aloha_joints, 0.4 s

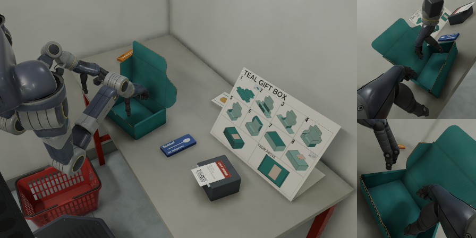R joints -60 22 35 91 -8 -68 -8, 485 62 889, 7 4 -100, 86 50 8, 90, tips 14 -6 124, 21 99 125, 4 99 125, -13 100 122, -28 100 105. L joints 39 -4 -13 119 37 -85 -49, 407 219 920, 16 -9 -98, -85 49 -18, 89, tips 15 5 124, 21 -99 125, 4 -99 125, -12 -99 122, -28 -99 105. Torso joints 634. Base. Camera -60 -914 1774, 47 59 -66, 78 -62 0
[0.676, -0.062, -0.224, 2.076, 0.650, -1.490, -0.855, 0.93, 0.015, 0.005, 0.124, 0.021, -0.099, 0.125, 0.004, -0.099, 0.125, -0.012, -0.099, 0.122, -0.028, -0.099, 0.105, -1.044, 0.392, 0.611, 1.585, -0.137, -1.179, -0.141, 0.94, 0.014, -0.006, 0.124, 0.021, 0.099, 0.125, 0.004, 0.099, 0.125, -0.013, 0.100, 0.122, -0.028, 0.100, 0.105, 0.634, 0.000, 0.000, 0.000]

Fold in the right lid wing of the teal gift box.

[0.663, -0.073, -0.236, 2.085, 0.623, -1.477, -0.832, 0.93, 0.015, 0.006, 0.124, 0.021, -0.099, 0.125, 0.004, -0.100, 0.125, -0.012, -0.100, 0.122, -0.028, -0.099, 0.105, -1.035, 0.390, 0.606, 1.637, -0.116, -1.214, -0.170, 0.94, 0.015, -0.006, 0.124, 0.021, 0.099, 0.125, 0.004, 0.099, 0.126, -0.013, 0.099, 0.121, -0.028, 0.099, 0.105, 0.634, 0.000, 0.000, 0.000]
